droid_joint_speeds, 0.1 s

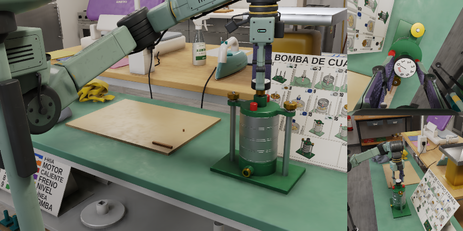R joints 3 109 71 79 74 110 161, 604 -386 253, 0 -1 -100, -94 -34 0, 44. Torso joints 618. Base. Camera -210 -719 495, 75 55 -36, 58 -81 -4

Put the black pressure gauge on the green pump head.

[0.00, 0.00, 0.00, 0.00, 0.00, 0.00, 0.00, 0.68, 0.000, 0.000, 0.000, 0.00]
